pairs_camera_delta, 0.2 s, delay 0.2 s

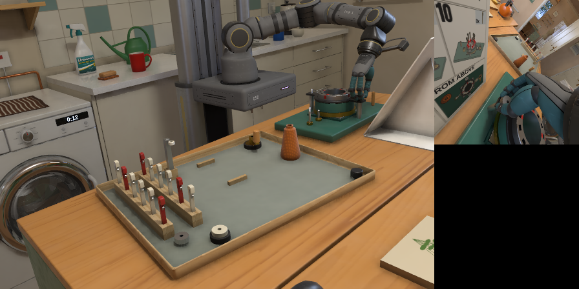R 411 -139 1110, 12 92 37, -76 33 -56, 16, tips 13 25 104, 18 50 104, 3 57 106. Base. Camera 1264, -9 -93 -36

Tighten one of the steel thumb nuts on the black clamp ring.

position x=-7 y=+0 z=+0 rotation rx=+4.1 ry=+35.5 rz=+15.6 grip=-1 thumb thumb_x=+0 thumb_y=+0 thumb_z=+0 index index_x=+0 index_y=+1 index_z=+0 middle middle_x=+0 middle_y=+0 middle_z=+0 | base forward=+0 left=+0 turn_left=+0.0
